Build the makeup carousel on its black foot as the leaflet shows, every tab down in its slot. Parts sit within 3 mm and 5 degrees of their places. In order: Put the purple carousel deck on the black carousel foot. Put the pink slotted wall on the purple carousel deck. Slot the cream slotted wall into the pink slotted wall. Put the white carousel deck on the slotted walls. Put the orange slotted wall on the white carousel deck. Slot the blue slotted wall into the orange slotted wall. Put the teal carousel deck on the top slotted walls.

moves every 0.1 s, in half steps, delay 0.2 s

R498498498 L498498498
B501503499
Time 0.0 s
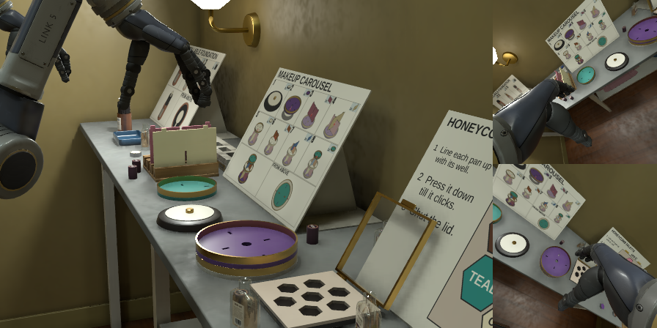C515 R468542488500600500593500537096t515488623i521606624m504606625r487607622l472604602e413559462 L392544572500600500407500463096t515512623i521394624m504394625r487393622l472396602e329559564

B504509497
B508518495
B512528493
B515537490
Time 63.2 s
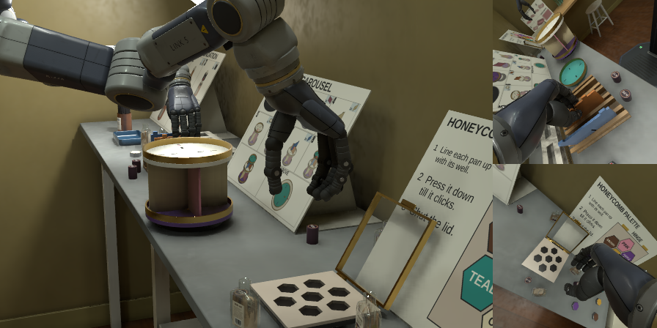C515 R515562442484598493592517536040t515519624i521574625m504574626r487575622l472577610e458533489 L456593643501600500476500597000t516459624i521443625m504445625r487440622l473433609e378547657

Li499509496m501508496
Lt499486494m500509495
Li500509496
hold
L498496500
L498488500
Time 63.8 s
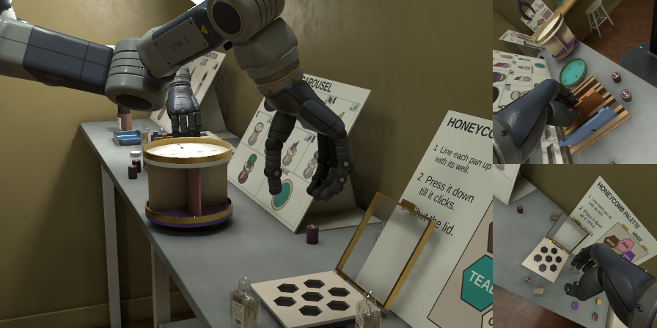C515 R515562442484598493592517536040t515519624i521574625m504574626r487575622l472577610e458533489 L456593643501600500476500597000t516459624i521445624m504447624r487440622l473433609e378547657

L498478498
L498470498
L498462500
L500462502
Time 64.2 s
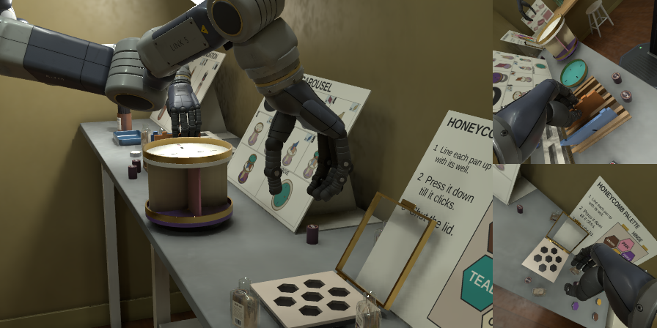C515 R515562442484598493592517536040t515519624i521574625m504574626r487575622l472577610e458533489 L456591643501600500476500597000t516459624i522445624m503447624r487440622l473433609e378546657

L498468500
L498482500
L498492500
Le504492502
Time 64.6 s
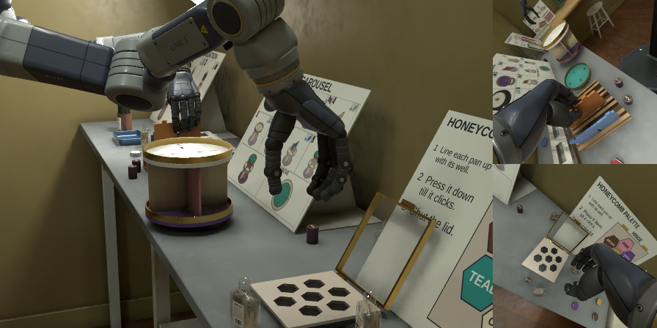C515 R515562442484598493592517536040t515519624i521574625m504574626r487575622l472577610e458533489 L456583643501600500476500597000t516460624i522445624m503447624r487440622l473433609e379543658

hold
hold
L500486482
L503472464500498500500
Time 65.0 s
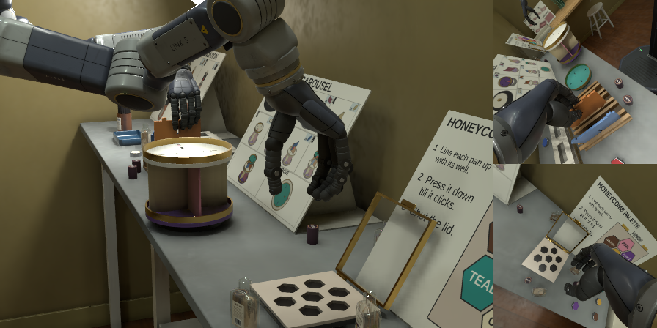C515 R515562442484598493592517536040t515519624i521574625m504574626r487575622l472577610e458533489 L456582643501600500476500597000t516460624i522445624m503447624r487440622l473433609e378542659

L507460442500488500500
L508452424500476500500e498492504
L507446416500466500500
L503444414498458500500
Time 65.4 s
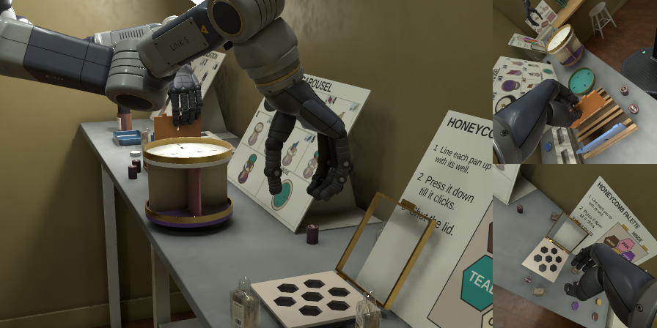C515 R515562442484598493592517536040t515519624i521574625m504574626r487575622l472577610e458533489 L457577636500600500473500596000t516460624i522445624m503447624r487440622l473433609e379542659

L503444412498454498500
L505448412498452498500e503476506
L507452414498450500500e518462506
L507456414498450500500e530458503
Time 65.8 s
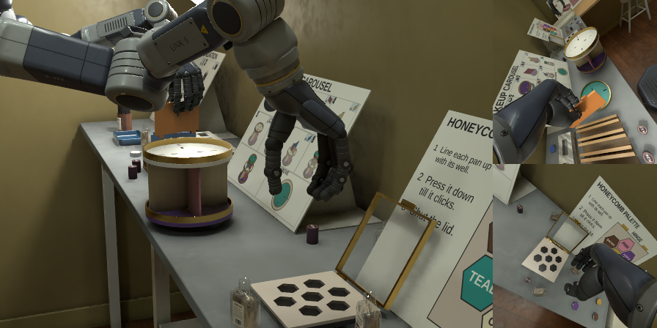C515 R515562442484598493592517536040t515519624i521574625m504574626r487575622l472577610e458533489 L459566617501600500446500584000t516460624i522445624m503447624r487440622l473433609e377540660

L507462412498452500500e542454498
L509468412498452500500
L512476411498450498500
L512482409498450498500
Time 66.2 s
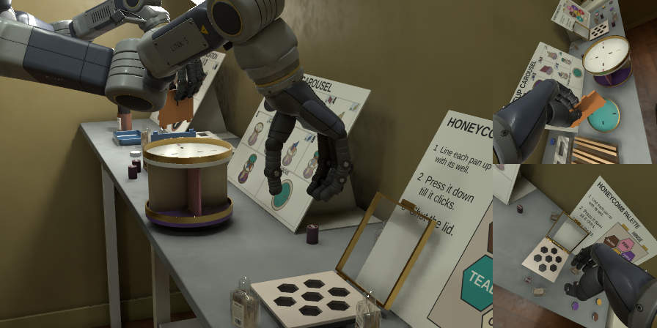C515 R515562442484598493592517536040t515519624i521574625m504574626r487575622l472577610e458533489 L461556598501600500419501559000t516460624i522445624m503447624r487440622l473433609e383530661

L514484405498450500500e601440448
L516484401498450500500
L517490397498452498500
L517496397498452498500
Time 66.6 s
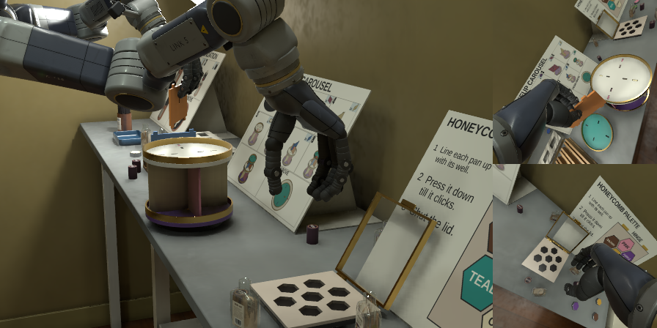C515 R515562442484598493592517536040t515519624i521574625m504574626r487575622l472577610e458533489 L464552578502600500403501526000t516460624i522445624m503447624r487440622l473433609e401518653

L516500403500456500500e590468383
L515504413500464500500e567474391
L512508433498476498500
L506514454498484498500
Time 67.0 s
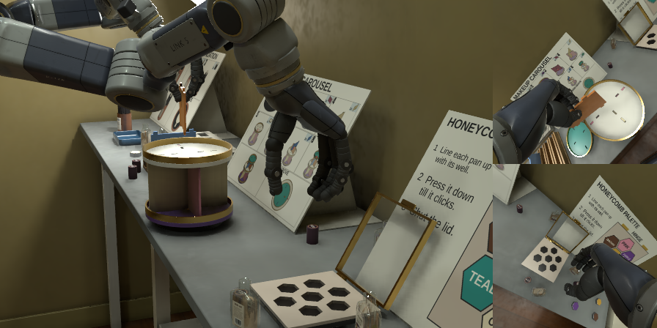C515 R516562442484598493592517536040t515519624i521574625m504574626r487575622l472577610e458533489 L468551556502600500400502491000t516460624i522445624m503447624r487440622l473433609e424509631

L502524478
L500530496500498500500
L498520502
hold
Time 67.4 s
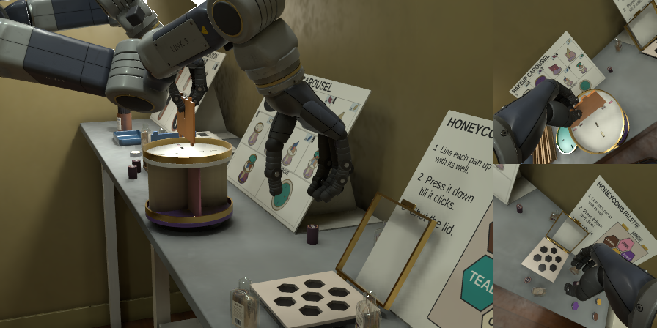C515 R515563442484598493592517536040t515519624i521574625m504574626r487575622l472577610e458533489 L471555545503600500403503478000t516460624i522445624m503447624r487440622l473433609e431509617

hold
L498498502
hold
hold
